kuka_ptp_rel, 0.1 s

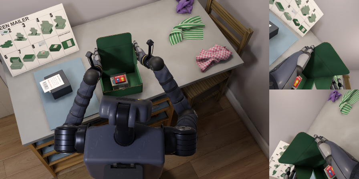R joints 40 14 -30 105 38 -69 106, 605 25 1030, 17 95 -25, 83 -28 -48, 30, tips 56 104 74, 27 144 97, 4 154 102, -17 145 98, -40 123 85. L joints 26 12 -19 124 9 -84 122, 588 97 1030, 63 -73 -25, -57 -66 49, 29, tips 55 -104 74, 27 -143 96, 4 -153 102, -17 -147 95, -42 -129 75. Torso joints 670. Base. Camera -381 -42 2307, 52 1 -86, 2 -100 0

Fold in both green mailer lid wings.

R: PTP_REL {A1 -0.74, A2 -0.63, A3 -0.06, A4 0.91, A5 -2.28, A6 -0.02, A7 1.94}
R: SET_ring({ring_x 0.0, ring_y -1.5, ring_z 1.6})
L: PTP_REL {A1 -0.12, A2 0.25, A3 -0.31, A4 -0.02, A5 -0.20, A6 0.73, A7 1.50}
L: SET_little({little_x 1.7, little_y 3.3, little_z 6.8})
